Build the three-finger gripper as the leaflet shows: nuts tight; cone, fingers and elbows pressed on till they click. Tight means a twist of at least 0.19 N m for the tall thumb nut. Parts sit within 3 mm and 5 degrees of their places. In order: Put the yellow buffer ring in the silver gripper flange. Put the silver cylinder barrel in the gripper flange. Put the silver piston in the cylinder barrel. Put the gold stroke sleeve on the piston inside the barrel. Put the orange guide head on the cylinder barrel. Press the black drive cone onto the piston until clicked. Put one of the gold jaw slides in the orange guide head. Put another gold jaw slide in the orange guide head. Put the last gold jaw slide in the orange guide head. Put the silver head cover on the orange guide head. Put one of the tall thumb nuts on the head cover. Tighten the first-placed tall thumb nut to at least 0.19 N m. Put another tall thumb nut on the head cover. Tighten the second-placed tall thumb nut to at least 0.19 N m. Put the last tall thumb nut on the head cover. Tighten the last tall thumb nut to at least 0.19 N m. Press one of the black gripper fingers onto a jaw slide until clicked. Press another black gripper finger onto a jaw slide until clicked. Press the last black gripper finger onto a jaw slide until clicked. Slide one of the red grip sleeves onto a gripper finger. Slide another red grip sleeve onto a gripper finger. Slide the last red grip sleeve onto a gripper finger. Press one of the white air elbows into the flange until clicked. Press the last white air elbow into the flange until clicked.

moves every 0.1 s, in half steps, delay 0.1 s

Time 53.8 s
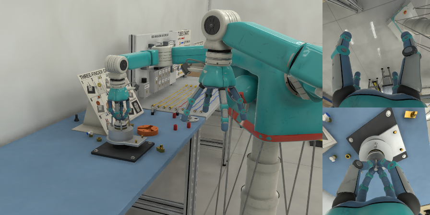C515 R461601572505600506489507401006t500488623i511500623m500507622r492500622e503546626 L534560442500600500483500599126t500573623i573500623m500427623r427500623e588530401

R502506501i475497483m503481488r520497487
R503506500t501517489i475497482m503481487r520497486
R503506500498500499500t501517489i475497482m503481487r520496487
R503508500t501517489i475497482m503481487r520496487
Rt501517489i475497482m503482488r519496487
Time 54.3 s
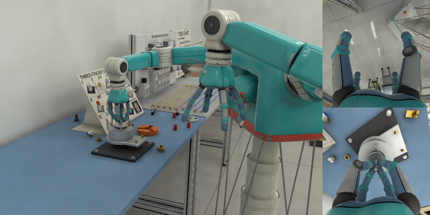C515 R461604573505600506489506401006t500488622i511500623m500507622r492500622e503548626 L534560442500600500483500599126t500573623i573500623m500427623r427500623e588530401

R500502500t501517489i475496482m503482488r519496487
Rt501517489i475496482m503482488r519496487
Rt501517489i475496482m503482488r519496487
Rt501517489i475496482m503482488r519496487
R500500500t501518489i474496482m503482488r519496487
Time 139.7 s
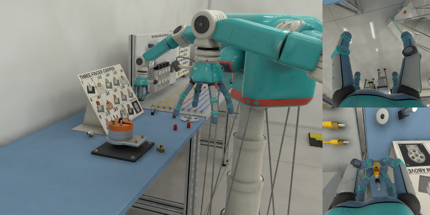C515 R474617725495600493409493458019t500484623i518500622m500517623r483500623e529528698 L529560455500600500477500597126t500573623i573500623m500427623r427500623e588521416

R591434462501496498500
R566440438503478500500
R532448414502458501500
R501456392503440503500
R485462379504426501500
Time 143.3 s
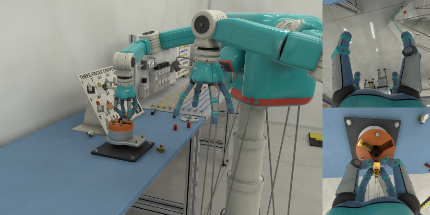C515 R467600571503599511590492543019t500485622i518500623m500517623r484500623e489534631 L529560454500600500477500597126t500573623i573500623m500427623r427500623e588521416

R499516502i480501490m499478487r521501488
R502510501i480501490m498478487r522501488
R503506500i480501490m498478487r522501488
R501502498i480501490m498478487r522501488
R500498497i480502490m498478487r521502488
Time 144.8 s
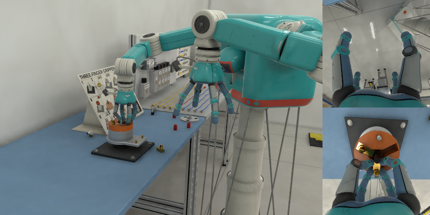C515 R466605571500600503590499544019t500485622i517500623m500517623r484500623e490535636 L529560454500600500477500597126t500573623i573500623m500427623r427500623e588521416

Rt500499500i501500500m500501500r499500500
Rt500498500i501500500m500502500r498500500
Rt500497500i502500500m500503500r496500500
Rt500497499i502500499m500503499r496500500
Rt500494500i504500499m500504500r493500500
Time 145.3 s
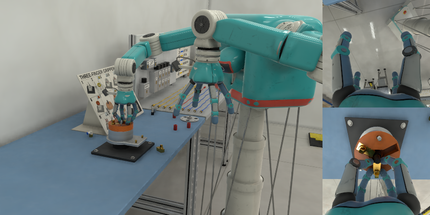C515 R466605571500600503590499544025t500482622i521500623m500520623r482500622e490535636 L529560454500600500477500597126t500573623i573500623m500427623r427500623e588522416

Ri504500500m500504500r493500501
Rt500496501i502500500r493500501
R502490501t500497501r494500501
R502482501t500497501
R502466501t500499501r498500501
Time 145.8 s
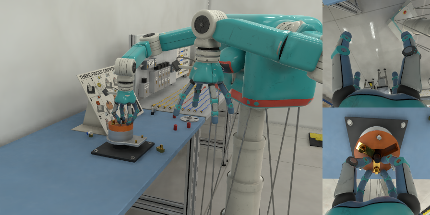C515 R466604571500600503590499544035t500476623i524500623m500524623r475500623e490535636 L529560454500600500477500597126t500573623i573500623m500427623r427500623e588522416

R502456501m500499500r502500500
R500460500t500501500i500500501
R500472500
R502484501
hold
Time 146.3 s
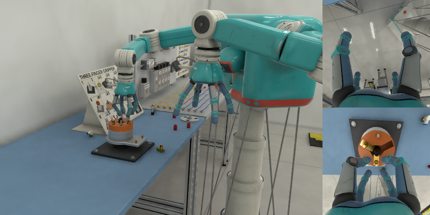C515 R466596571500600503590499544035t500476623i524500623m500524623r475500623e489531637 L529560454500600500477500597126t500573623i573500623m500427623r427500623e588522416

hold
hold
R513496500500492500500t500493500i507500500m500508500r493500500
R527498499500480500500
R551504499500462503500m500506500
R572514499500446503500
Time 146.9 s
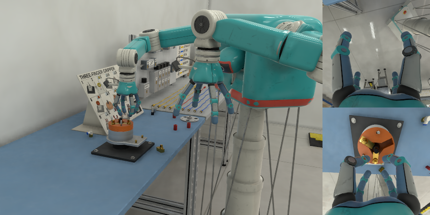C515 R469596571500600503587499550044t500471623i529500624m500528623r471500623e489531638 L529560454500600500477500597126t500573623i573500623m500427623r427500623e588522416

R588532496500436503500r499500500
R593550496500430503500
R592568497503432503500
R582576497503440503500
R566574497502452501500
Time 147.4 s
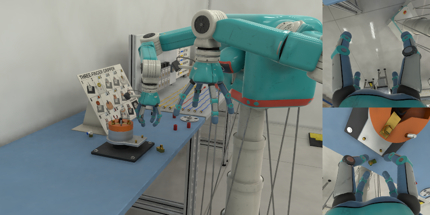C515 R491607570495600503545499589048t500469623i531500624m500531623r469500623e490536638 L529560454500600500477500597126t500573623i573500623m500427623r427500623e588522416

R549564498502464501500
R533548499502476501500
R518528500500486500500
R507512501
hold
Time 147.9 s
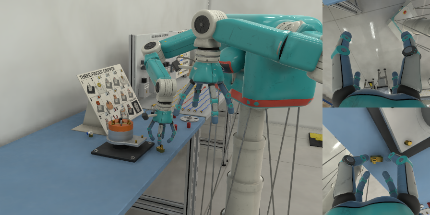C515 R502624570493600503515498599049t500469623i531500624m500531623r469500623e493545634 L529560454500600500477500597126t500573623i573500623m500427623r427500623e588522416

hold
hold
R500506500
R499516502
R499528502
R499532502499500502500
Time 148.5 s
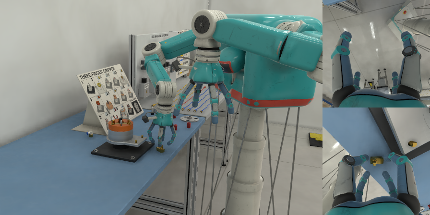C515 R502626570493600503516498599049t500469623i531500624m500531623r469500623e493546634 L529560454500600500477500597126t500573623i573500623m500427623r427500623e588522416

R500526503
R502514501
R500506500
hold
hold
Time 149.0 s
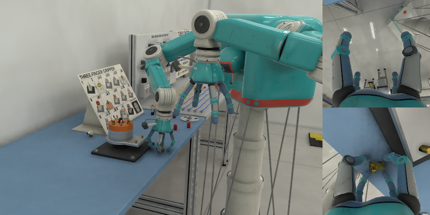C515 R502632570493600503516499599049t500469623i531500624m500531623r469500623e495550633 L529560454500600500477500597126t500573623i573500623m500427623r427500623e588522416

hold
Rt500505500i494500500m500495500r505500500
hold
Rt500505500i494500500r505500500
Rt500505500i494500500m500495500r505500500
Rt500505500i494500500m500495500r505500500
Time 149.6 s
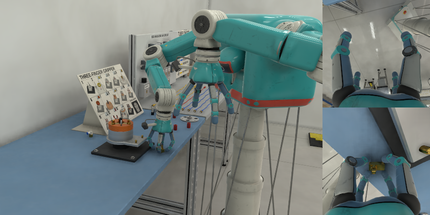C515 R502632570493600503516499599039t500475623i525500624m500526623r474500623e495550633 L529560454500600500477500597126t500573623i573500623m500427623r427500623e588522416

Rt500505500i494500499m500495500r505500500
Rt500505500i494500499m500495500r505500500
Rt500505500i494500500m500495500r505500500
Rt500505500i495500500m500495500r505500500
Rt500502499i498500499m500498499r502500499
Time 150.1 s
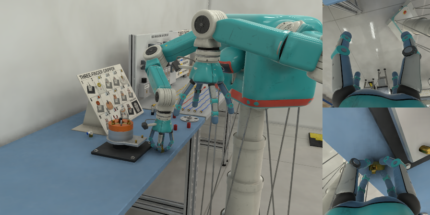C515 R502632570493600503516499599025t500482624i518500624m500520624r480500624e495550633 L529560454500600500477500597126t500573623i573500623m500427623r427500623e588522416

Rt500507496i490500494m500490495r510500495
Rt500512493i482500489m500481490r519500490
Rt500515491i478500487m500477487r523500487
Rt500514492
R503492500t500513493i480500489r521500489
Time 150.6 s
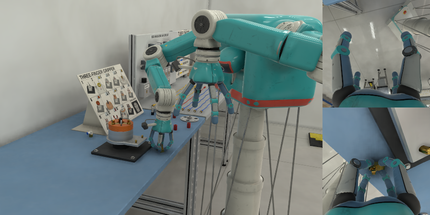C515 R501633570493600503516498599020t500484622i516500622m500518622r482500622e495550633 L529560454500600500477500597126t500573623i573500623m500427623r427500623e588522416

R503486500m500479488
R500480500
R500472500
R500468500
R502468501
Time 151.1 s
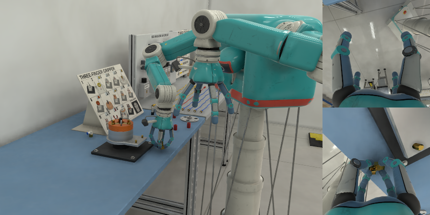C515 R502628570492600503516499599020t500484622i516500622m500518622r482500622e494548634 L529560454500600500477500597126t500573623i573500623m500427623r427500623e588522416

R502476501
hold
R500494500
hold
hold
R496490502500510500500
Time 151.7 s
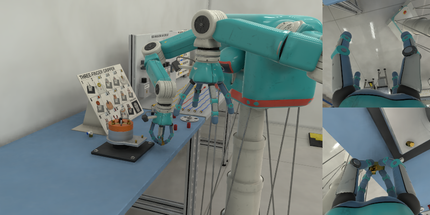C515 R502625570493600503516499599020t500484622i516500622m500518622r482500622e493546635 L529560454500600500477500597126t500573623i573500623m500427623r427500623e588522416

R492482503499524502500
R483472504497544500500
R476462506496562499500
R469454508494580500500
R464450511494592500500
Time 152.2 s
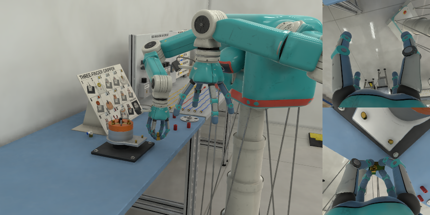C515 R496617571493600502558502581020t500484622i516500622m500518622r482500622e493544639 L529560454500600500477500597126t500573623i573500623m500427623r427500623e588522416

R462450510493596499500
R462450510493598499500
R462450510496598499500
R462452510496598499500
R462452510496596499500
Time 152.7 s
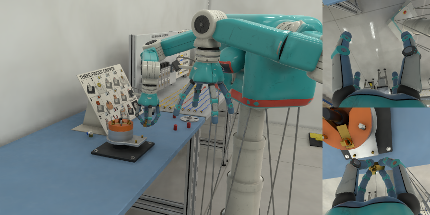C515 R486605574495600501600504504020t500484622i516500622m500518622r482500622e493543645 L529560454500600500477500597126t500573623i573500623m500427623r427500623e588522416

R461452511497598497500
R460456510497598497500
R462462510497598497500
R462470510497598497500
R462478510497598497500
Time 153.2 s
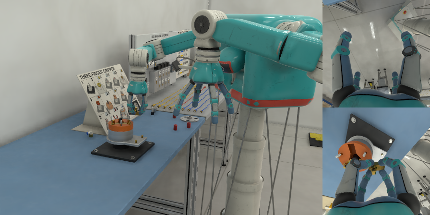C515 R475595577498600500564501424020t500484622i516500622m500518622r482500622e494542647 L529560454500600500477500597126t500573623i573500623m500427623r427500623e588522416

R464488508497598497500i480501489r521501488
R464494508500598497500
R462498510500598497500
R462498510498596496500
R467504508500586497500
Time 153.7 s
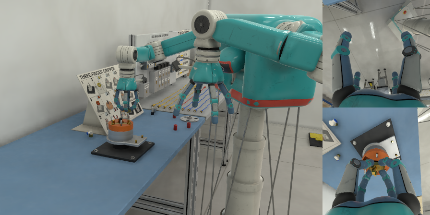C515 R465594579501600498479499402020t500484622i516500622m500518622r482500622e494545646 L529560454500600500477500597126t500573623i573500623m500427623r427500623e588522416

R472510508500572497500
R482512506498552499500
R489508504500532500500
R496502502500516500500
hold
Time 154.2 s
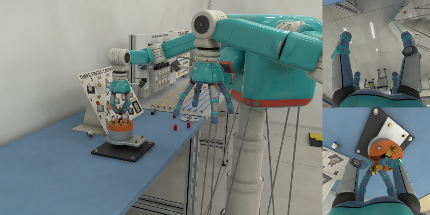C515 R460597580501600498441499420020t500484622i516500622m500518622r482500622e495548644 L529560454500600500477500597126t500573623i573500623m500427623r427500623e588522416

hold
hold
R504496501498498506500
R507500501496498510500
R507508501496500510500
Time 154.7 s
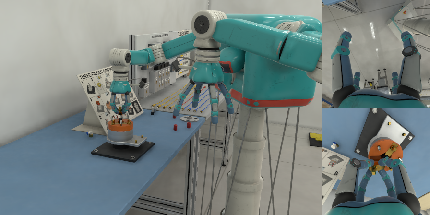C515 R461597580498600496441496419020t500484622i516500622m500518622r482500622e496548646 L529560454500600500477500597126t500573623i573500623m500427623r427500623e588522416

R504516501496500510500
R503518497496500510500t500512494i480501489r521501488
R503516497499500510500i480501489r521501488
R503512497i480501489r521501488
R503508500i480501489r521501488
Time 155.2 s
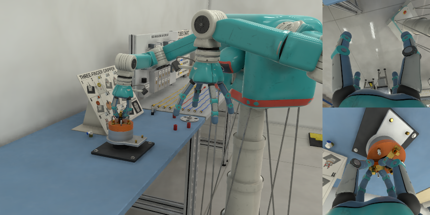C515 R461602580490599495442490419020t500484622i516500622m500518622r482500622e498551648 L529560454500600500477500597126t500573623i573500623m500427623r427500623e588522416

R502506501i480501489r521501488
R502502501i480501489r521501488
R504500501498500499500i480501489r521501488
R507498501500500494500i480501489r521501488
R503496500503500487500i480501489r521501488
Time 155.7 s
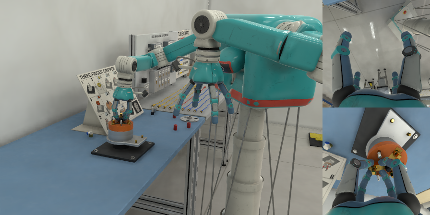C515 R461604580491599494441490419019t500486621i516500622m500518622r483500622e498552648 L529560454500600500477500597126t500573623i573500623m500427623r427500623e588522416

R498498499504500480500t500513493i479500488
R498498499503500484500t500511494m500480489r519500489
R500498500
hold
R502496501500500500500
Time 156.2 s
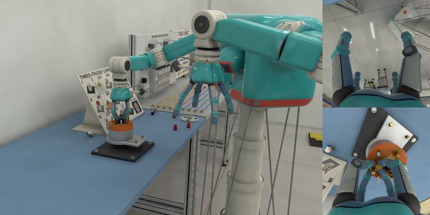C515 R461605580501600497441498419017t500487621i514500622m500516622r484500622e497551644 L529560454500600500477500597126t500573623i573500623m500427623r427500623e588522416

hold
hold
Rt500506497i490500495m500490495r510500495
Rt500501500i499500500m500499500r501500500
Rt500499500i501500500m500501500r499500500
Rt500498500i502500500m500502500r498500500
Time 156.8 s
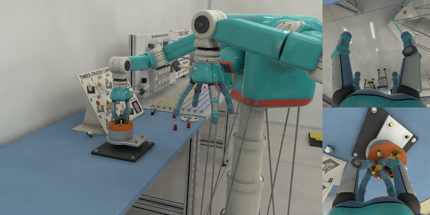C515 R461605580502600497441498419021t500484623i517500623m500519623r482500623e497551644 L529560454500600500477500597126t500573623i573500623m500427623r427500623e588522416

Rt500498499i502500499m500502499r497500499
Rt500498499i502500499m500502499
Rt500498499i502500499m500502499r498500499
Rt500497500i503500500m500501500r499500500
R502492501t500497501i504500501m500501501r499500501
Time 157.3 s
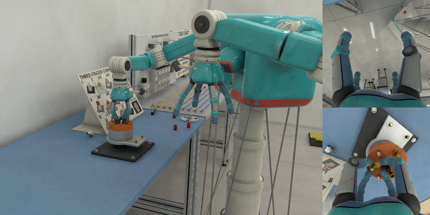C515 R461605580502600497441498419028t500481622i519500622m500522622r478500622e497551644 L529560454500600500477500597126t500573623i573500623m500427623r427500623e588522416

R502486501t500497501m500502501r499500501
R502474501r499500501
R500460500t500498501i502500501
R500458500
R503468500
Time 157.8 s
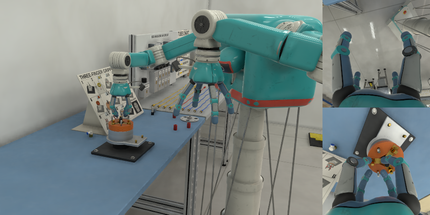C515 R461599580501600496441498419033t500477623i523500623m500523623r477500623e496549644 L529560454500600500477500597126t500573623i573500623m500427623r427500623e588522416

R503480500
hold
hold
hold
R509494511t500495500i505500500m500505501r495500501
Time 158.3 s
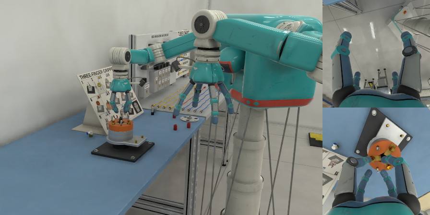C515 R461596580502600496441498419034t500476623i524500623m500523623r477500623e495548645 L529560454500600500477500597126t500573623i573500623m500427623r427500623e588522416

R519490524r495500501
R535486546m500504500r496500500
R550484564
R567488584502500501500e535492594
R576494595
